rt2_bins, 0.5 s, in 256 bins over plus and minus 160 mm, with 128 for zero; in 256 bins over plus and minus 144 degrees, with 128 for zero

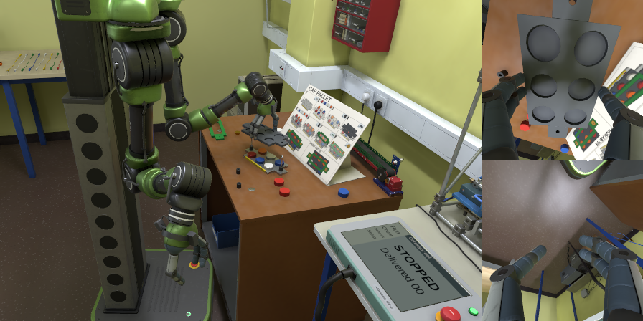R 207 -466 116, 16 0 -99, 55 83 9, 50, tips 0 -34 146, 12 33 146, -12 33 146. L 448 304 126, -1 0 -100, 76 64 -1, 108, tips 0 63 145, 12 -62 146, -12 -62 146. Base. Camera 294 -1140 826, 4 86 -50, 100 -2 4

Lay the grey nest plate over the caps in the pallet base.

0 128 128 128 128 128 128 154 128 128 128 128 128 128 128 128 128 132 116 111 128 128 126 65 128 128 128 128 128 128 128 128 128 128 128 128
